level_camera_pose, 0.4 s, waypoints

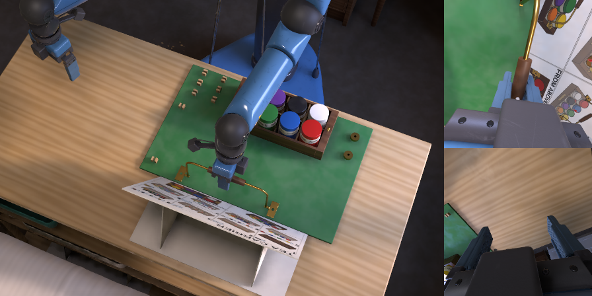R -412 1381 896, 0 100 0, -76 0 65, 94. L 8 1520 635, -5 99 -13, -39 -14 -91, 23. Base. Camera 1614, 0 90 43, 100 0 0
R397845474500600500424500565094 L502880409495599487461486409023 B500500500

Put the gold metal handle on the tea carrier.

L504864412494599487461486409009
